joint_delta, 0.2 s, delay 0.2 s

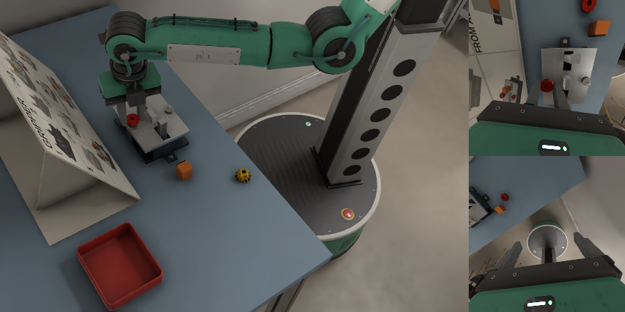R joints 19 7 -33 104 18 -116 38, 495 -80 217, 0 0 -100, 0 -100 0, 110. L joints 26 8 -16 67 14 -90 112, 631 237 80, 0 0 -100, -98 -19 0, 26. Torso joints 944. Base. Camera 692 951 889, -24 -57 -79, -96 24 12

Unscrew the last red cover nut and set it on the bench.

R500500500501500500500500 L494483530507472488600474 B500500500
